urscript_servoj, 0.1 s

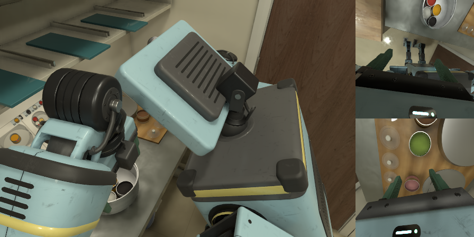R joints 122 68 -79 91 91 -102 -86, 513 -456 960, 0 1 -100, 94 33 0, 72. L joints 144 50 -53 115 -43 115 -93, 309 218 1205, 0 -21 -98, -2 -98 21, 110. Torso joints 363. Base. Camera 129 464 1582, 22 -75 -63, -95 -31 4
servoj([2.1223, 1.1792, -1.3838, 1.5827, 1.5898, -1.7793, -1.5025]) # right
rq_move(87) # right
servoj([2.5117, 0.8708, -0.9246, 2.0137, -0.7528, 2.0138, -1.6280]) # left
rq_move(0) # left
set_torso([0.363])
set_base([0.000, 0.000, 0.0000])

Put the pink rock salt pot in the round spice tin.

servoj([2.1028, 1.2209, -1.3718, 1.5015, 1.5541, -1.7688, -1.7007]) # right
servoj([2.5131, 0.8704, -0.9238, 2.0129, -0.7520, 2.0143, -1.6278]) # left
set_base([0.000, 0.000, -0.0001])
